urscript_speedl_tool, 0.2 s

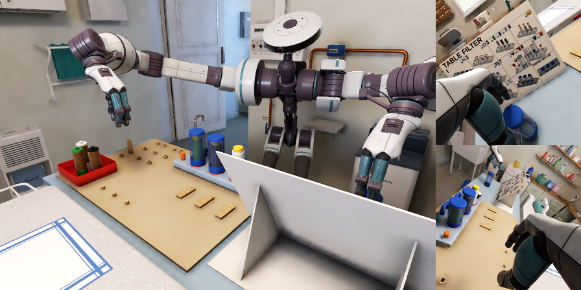R -330 248 843, 0 100 0, 63 0 -77, 55, tips 21 21 153, 30 96 155, 6 95 155. L 345 333 534, 0 100 0, 64 0 76, 74, tips 22 -11 154, 30 -105 155, 6 -105 155. Base. Camera 479, -1 38 92, 100 2 0

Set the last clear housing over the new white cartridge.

speedl(in_tool([0.000, 0.000, 0.000, 0.00, 0.00, 0.00]), a=5) # right
rq_move(138) # right
set_thumb([0.000, 0.000, 0.000]) # right
set_index([0.000, 0.000, 0.000]) # right
set_middle([0.000, 0.000, 0.000]) # right
speedl(in_tool([-0.001, 0.000, 0.075, 0.00, 0.00, 0.00]), a=5) # left
rq_move(97) # left
set_thumb([0.000, 0.000, 0.000]) # left
set_index([0.000, 0.000, 0.000]) # left
set_middle([0.000, 0.000, 0.000]) # left
set_base([0.000, 0.000, 0.00])
